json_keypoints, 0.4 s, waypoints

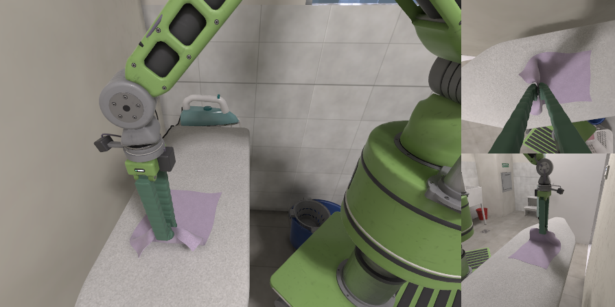R 411 538 965, 0 1 -100, 68 -73 -1, 2. Camera 54 646 1426, 61 -53 -59, -66 -75 0
{"arm": {"points": [411.0, 537.2, 1085.0, 403.0, 546.1, 965.0, 418.2, 529.7, 964.9]}}

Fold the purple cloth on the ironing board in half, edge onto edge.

{"arm": {"points": [418.8, 528.5, 1088.0, 409.9, 537.6, 968.0, 427.0, 519.3, 967.9]}}
